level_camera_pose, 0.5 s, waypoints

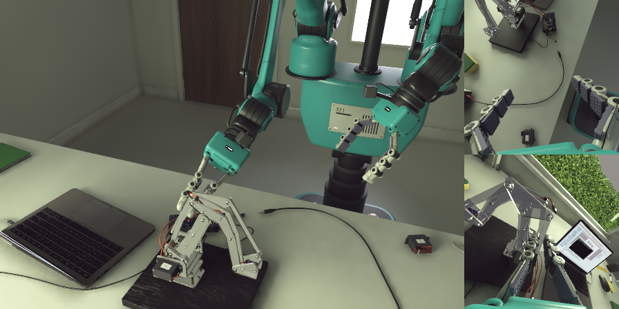R -84 464 586, -52 38 -76, -82 -45 34, 10. L 261 453 711, -56 82 -12, -20 0 98, 116. Camera 635, 0 52 86, 100 0 0
R479616397448538424418455534010 L565613428444582488480500598116

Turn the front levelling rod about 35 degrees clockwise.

R479616397448538424418455534030
